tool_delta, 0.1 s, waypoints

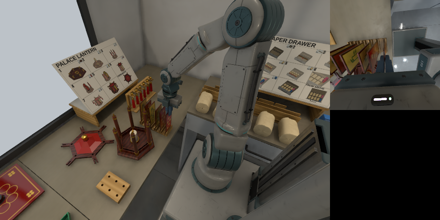R 28 565 563, 0 100 0, 87 0 -49, 3. Base. Camera 1525, 1 70 72, 100 -1 0

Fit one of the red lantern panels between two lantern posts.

R500500500500500499497 B500500500
